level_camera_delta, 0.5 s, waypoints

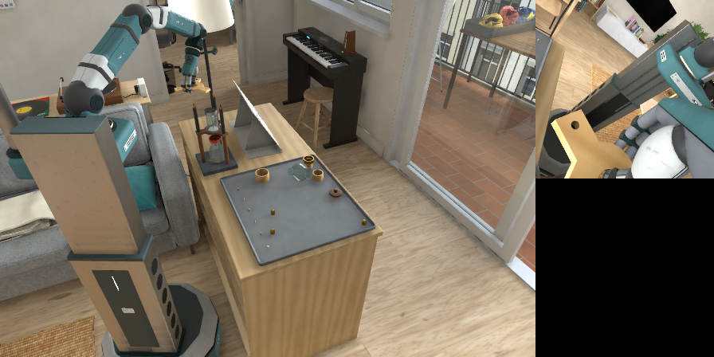R -360 678 1518, -14 99 1, -27 -3 -96, 20, tips 15 27 124, 22 62 125, 4 62 125. Base. Camera 1094, -2 62 79, 100 4 0

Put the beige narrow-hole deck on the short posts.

R500499498501499500486t502523493i500488496m500490497 B502500495
